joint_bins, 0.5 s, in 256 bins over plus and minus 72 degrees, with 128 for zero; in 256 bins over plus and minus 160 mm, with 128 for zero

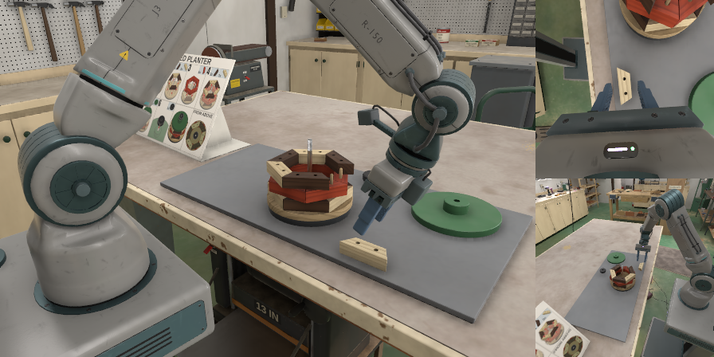R joints 7 36 -37 109 39 67 17, 438 -192 88, -6 39 -92, 99 13 -1, 46. Torso joints 599. Base. Camera -54 -531 426, 58 70 -41, 76 -65 -4

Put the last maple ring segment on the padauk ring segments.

131 132 131 129 132 124 123 106 128 128 128 128
